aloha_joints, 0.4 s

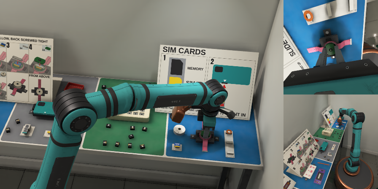R joints 35 14 93 0 73 -149, 654 -419 39, 0 0 -100, -91 -41 0, 25. Camera -457 -722 1312, 63 35 -69, 50 -86 2
[0.615, 0.241, 1.632, 0.000, 1.267, -2.606, 0.23]

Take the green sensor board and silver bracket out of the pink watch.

[0.615, 0.240, 1.626, 0.000, 1.274, -2.606, 0.21]
